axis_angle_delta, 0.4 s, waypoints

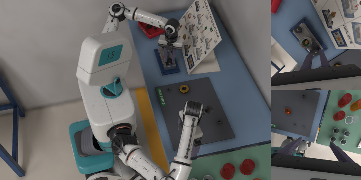R 320 -300 173, 0 0 -100, 0 -100 0, 128. L 467 253 69, 0 0 -100, 82 -57 0, 28. Base. Camera -43 -844 1425, 15 57 -81, 95 -32 -4

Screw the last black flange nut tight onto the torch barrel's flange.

right position: 0.0 0.0 0.0
left position: 0.0 0.0 0.0; rotation: 0.00 0.00 -1.00 51.5; gripper: 0.0
base: 0.0 0.0 0.0
